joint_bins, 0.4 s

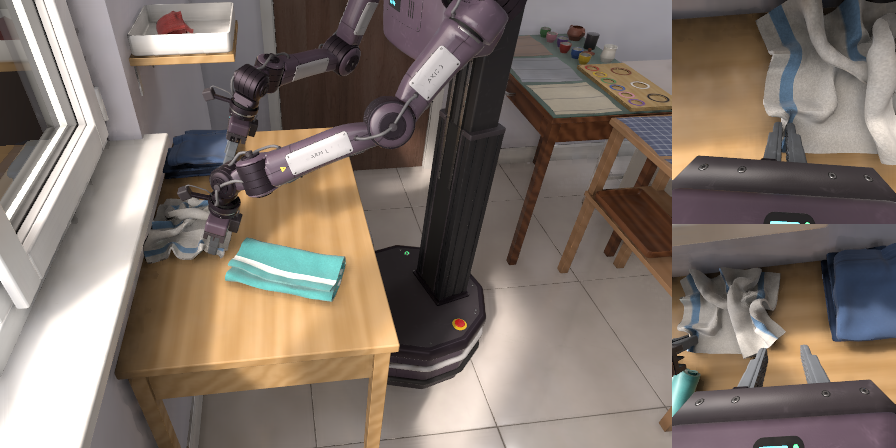R joints 17 10 -29 91 -17 -85 61, 552 -99 894, 36 -10 -93, -27 -96 0, 44. L joints 39 3 -25 38 -30 -50 23, 648 106 777, 28 -13 -95, -42 -91 0, 5. Torso joints 823. Base. Camera 707 1032 1577, -29 -72 -64, -93 37 0

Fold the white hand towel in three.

128 128 128 128 128 128 128 102 126 128 127 132 128 126 130 13 128 128 128 128
